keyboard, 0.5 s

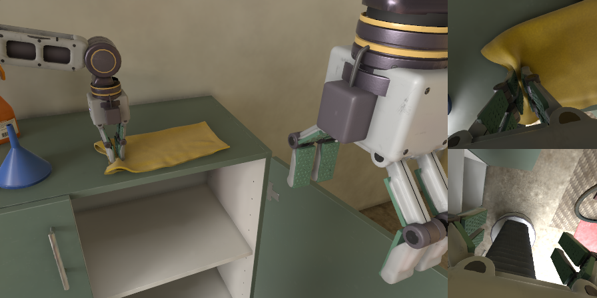R 123 205 236, 0 100 0, 41 0 -91, 112. L -250 431 718, 0 100 0, 89 0 46, 9. Camera 1306, 2 50 86, 100 -4 0

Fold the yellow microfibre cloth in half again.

L> d20 r38 w11 x5
